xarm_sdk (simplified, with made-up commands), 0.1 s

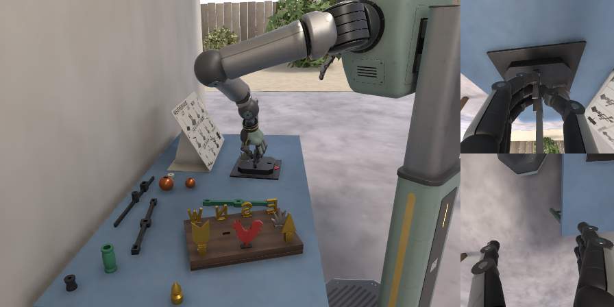R 460 -372 353, 0 0 -100, 76 65 0, 126, tips 0 -75 145, 23 74 147, 0 74 147, -23 74 147. L 498 126 83, 19 -32 -93, 89 45 3, 5, tips 0 10 145, 23 -7 146, 0 -12 146, -23 -9 145. Base. Camera -440 1050 609, 71 -60 -36, -65 -76 -2
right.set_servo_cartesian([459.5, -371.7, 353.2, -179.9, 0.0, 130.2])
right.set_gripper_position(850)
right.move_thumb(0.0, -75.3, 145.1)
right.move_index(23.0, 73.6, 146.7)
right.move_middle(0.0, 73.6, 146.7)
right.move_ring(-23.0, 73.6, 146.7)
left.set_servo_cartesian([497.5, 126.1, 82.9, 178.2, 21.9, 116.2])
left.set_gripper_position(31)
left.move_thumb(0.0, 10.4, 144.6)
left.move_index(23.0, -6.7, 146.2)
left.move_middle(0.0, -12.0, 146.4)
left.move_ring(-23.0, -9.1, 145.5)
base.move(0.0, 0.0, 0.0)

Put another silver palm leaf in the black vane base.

right.set_servo_cartesian([459.6, -371.6, 353.2, -179.9, 0.1, 130.2])
left.set_servo_cartesian([497.1, 125.1, 81.2, 178.2, 21.9, 116.3])
left.set_gripper_position(0)
left.move_thumb(0.0, -1.5, 139.6)
left.move_index(23.0, -5.0, 145.4)
left.move_middle(0.0, 4.0, 139.4)
left.move_ring(-23.0, -5.4, 143.8)
base.move(0.1, -0.1, 0.0)
